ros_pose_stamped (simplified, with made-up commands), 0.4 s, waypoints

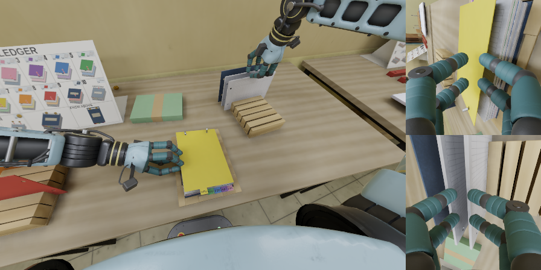R 573 -298 170, 31 5 -95, -94 -15 -31, 12, tips 18 -27 131, 19 1 127, -19 2 127, -19 -27 131. L 313 31 79, -4 -88 -48, -12 48 -87, 12, tips 18 14 131, 19 -14 131, -19 -14 131, -19 14 131. Base. Camera 126 -13 446, 58 -10 -80, -18 -98 0
right_pose: {position: {x: 0.5731, y: -0.2980, z: 0.1702}, orientation: {x: -0.751, y: 0.641, z: -0.102, w: 0.121}}
right_gripper: {position: 0.0117}
right_thumb: {thumb_x: 0.0181, thumb_y: -0.0269, thumb_z: 0.1307}
right_index: {index_x: 0.0186, index_y: 0.0011, index_z: 0.1272}
right_middle: {middle_x: -0.0186, middle_y: 0.0019, middle_z: 0.1271}
right_ring: {ring_x: -0.0186, ring_y: -0.0270, ring_z: 0.1309}
left_pose: {position: {x: 0.3129, y: 0.0313, z: 0.0792}, orientation: {x: 0.041, y: -0.860, z: 0.506, w: 0.050}}
left_gripper: {position: 0.0119}
left_thumb: {thumb_x: 0.0183, thumb_y: 0.0142, thumb_z: 0.1307}
left_index: {index_x: 0.0186, index_y: -0.0139, index_z: 0.1309}
left_middle: {middle_x: -0.0186, middle_y: -0.0137, middle_z: 0.1306}
left_ring: {ring_x: -0.0186, ring_y: 0.0136, ring_z: 0.1310}
base: {forward: 0.0000, left: 0.0000, turn_left: 0.000}

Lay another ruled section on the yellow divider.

right_pose: {position: {x: 0.5730, y: -0.2974, z: 0.1703}, orientation: {x: -0.751, y: 0.641, z: -0.102, w: 0.121}}
right_gripper: {position: 0.0119}
right_index: {index_x: 0.0186, index_y: 0.0009, index_z: 0.1275}
right_middle: {middle_x: -0.0186, middle_y: 0.0032, middle_z: 0.1285}
right_ring: {ring_x: -0.0186, ring_y: -0.0273, ring_z: 0.1310}
left_pose: {position: {x: 0.3061, y: 0.0520, z: 0.0788}, orientation: {x: -0.001, y: -0.871, z: 0.487, w: 0.071}}
left_gripper: {position: 0.0117}
left_thumb: {thumb_x: 0.0183, thumb_y: 0.0147, thumb_z: 0.1306}
left_index: {index_x: 0.0186, index_y: -0.0140, index_z: 0.1308}
left_middle: {middle_x: -0.0186, middle_y: -0.0141, middle_z: 0.1306}
left_ring: {ring_x: -0.0186, ring_y: 0.0140, ring_z: 0.1306}
base: {forward: -0.0001, left: -0.0003, turn_left: -0.001}
